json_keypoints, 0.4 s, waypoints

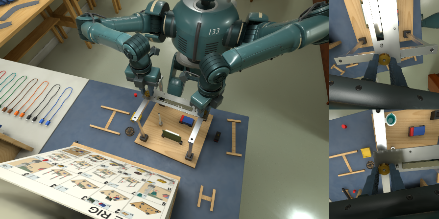R 421 -122 261, 0 0 -100, -3 100 0, 24. L 442 102 260, 1 1 -100, -88 47 0, 24. Base. Camera 775 105 805, -47 -22 -86, -32 94 -6
{"right": {"points": [420.3, -122.2, 381.0, 421.4, -143.5, 261.0, 420.1, -99.9, 261.1]}, "left": {"points": [440.8, 101.0, 380.3, 422.3, 112.0, 260.3, 460.9, 91.7, 260.4]}, "base": [0.0, 0.0, 0.000]}

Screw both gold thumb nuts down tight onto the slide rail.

{"right": {"points": [421.0, -122.5, 381.0, 413.1, -127.5, 261.0, 429.4, -115.9, 261.1]}, "left": {"points": [440.9, 100.3, 380.3, 440.1, 111.3, 260.4, 442.4, 91.4, 260.2]}}
